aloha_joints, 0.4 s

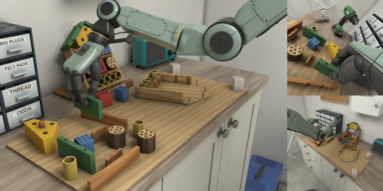R joints -16 38 65 34 -89 -66, 669 296 101, 0 0 -100, 8 100 0, 9, tips 19 40 149, 31 67 151, 9 69 150, -13 50 71. Torso joints 780. Base. Camera 4 805 469, 60 -69 -40, -76 -65 0
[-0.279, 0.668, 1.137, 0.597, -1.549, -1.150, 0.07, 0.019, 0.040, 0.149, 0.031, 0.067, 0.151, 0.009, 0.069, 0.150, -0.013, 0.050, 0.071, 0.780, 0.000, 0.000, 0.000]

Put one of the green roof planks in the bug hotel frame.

[-0.202, 0.505, 1.528, 0.553, -1.657, -0.896, 0.00, 0.021, 0.060, 0.143, 0.029, 0.057, 0.147, 0.008, 0.061, 0.146, -0.013, 0.050, 0.069, 0.780, 0.000, 0.000, 0.000]
